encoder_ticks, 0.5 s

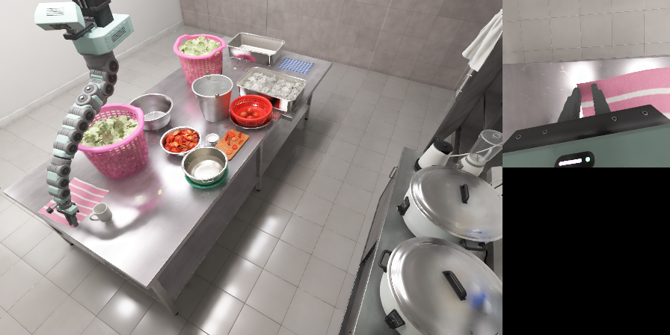R joints 8 25 0 -6 1 -13 -1, 764 -98 798, 22 -3 -97, -14 -99 0, 23. Torso joints 415. Base. Camera 1411 1103 2255, -66 -13 -74, -19 98 0
2137,2329,2054,1985,2056,1900,2035,23,415,0,0,2048

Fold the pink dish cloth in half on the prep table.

2141,2325,2052,1988,2059,1902,2031,17,415,0,0,2048
